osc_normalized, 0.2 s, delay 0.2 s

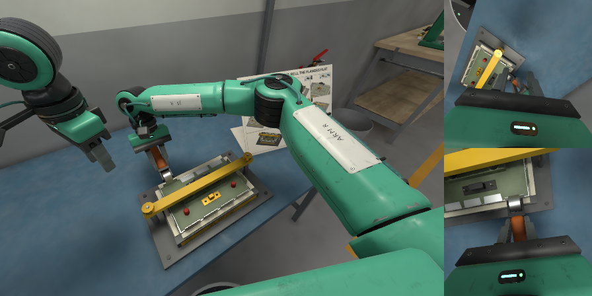R 536 118 947, -32 -14 -94, -39 92 0, 28. L 423 197 1111, 0 0 -100, 65 76 0, 41. Base. Head -10 45. Camera 136 -12 1397, 69 -12 -71, -17 -98 0

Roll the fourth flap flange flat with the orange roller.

[-0.037, -0.022, 0.038, 0.088, -0.210, 0.001, 1.00, 0.000, 0.000, 0.000, 0.000, 0.000, 0.000, 0.26, 0.000, 0.000, 0.000, 0.000, 0.000]
